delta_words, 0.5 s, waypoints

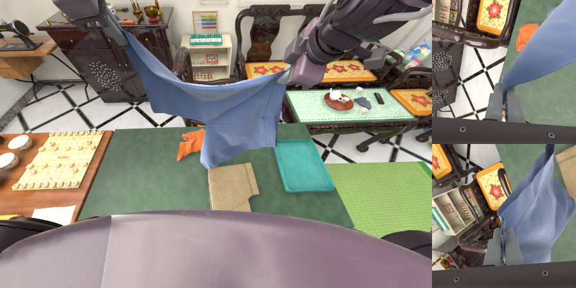R 179 229 352, -7 83 55, -25 52 -82, 3. L -214 144 374, 0 89 46, 21 45 -87, 4. Base. Head 2 58. Camera 1612, 0 85 53, 100 0 0

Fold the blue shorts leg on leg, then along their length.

R right 4 up 78 away 6 tipnear 4 ccw 8 tipright 10 close 3 L left 22 up 1 near 4 tipaway 1 cw 12 tipleft 5 open 3
